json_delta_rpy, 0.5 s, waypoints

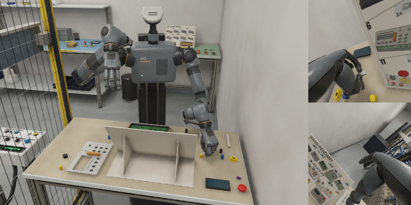R 571 -206 448, 0 0 -100, 100 0 0, 96, tips 17 -13 122, 29 106 123, 6 107 125, -18 107 121. L 629 223 66, 0 0 -100, -96 -28 0, 0, tips 17 -34 107, 25 -55 109, 6 -45 64, -13 -42 57. Camera 1590 -120 863, -89 7 -45, 8 100 0

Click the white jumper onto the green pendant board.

{"right": {"position": {"x": -0.5, "y": 0.1, "z": -0.1}}, "left": {"position": {"x": -169.0, "y": -102.1, "z": 10.8}, "rotation": {"roll": 0.0, "pitch": 0.1, "yaw": -9.0}, "thumb": {"thumb_x": 1.0, "thumb_y": -3.6, "thumb_z": -1.7}, "index": {"index_x": 0.1, "index_y": 4.1, "index_z": -2.5}, "middle": {"middle_x": 0.0, "middle_y": -0.1, "middle_z": 0.0}, "ring": {"ring_x": 0.1, "ring_y": 0.0, "ring_z": -0.1}}}
